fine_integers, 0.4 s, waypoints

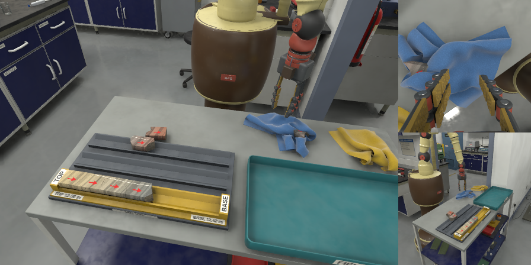R 377 202 88, 0 0 -100, -62 -79 0, 50. Base. Camera 1110 5 583, -74 -9 -67, -15 99 3
37657,20239,8759,-29674,10206,-46,4961,0,0,0

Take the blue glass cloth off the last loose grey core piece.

37559,20253,2819,-29721,10199,0,4963,9,-9,0
